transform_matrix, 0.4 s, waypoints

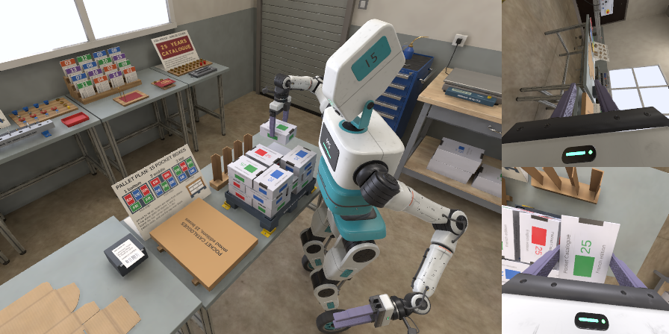R 269 -387 329, 1 -1 -100, -65 -76 0, 111. L 200 490 155, 98 6 -18, 18 1 98, 46. Base. Camera 506 863 1122, -6 -77 -64, -100 8 0
right matrix: 0.764 -0.646 0.008 0.269 -0.646 -0.764 -0.006 -0.387 0.010 -0.001 -1.000 0.329; gripper: 0.111
left matrix: -0.059 0.176 0.983 0.200 0.998 0.009 0.058 0.490 0.002 0.984 -0.176 0.155; gripper: 0.046
base: 0.000 0.000 0.000

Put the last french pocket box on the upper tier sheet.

right matrix: 0.705 -0.709 0.000 0.263 -0.709 -0.705 0.002 -0.359 -0.001 -0.001 -1.000 0.285; gripper: 0.101
left matrix: -0.059 0.175 0.983 0.200 0.998 0.009 0.058 0.490 0.001 0.985 -0.175 0.155
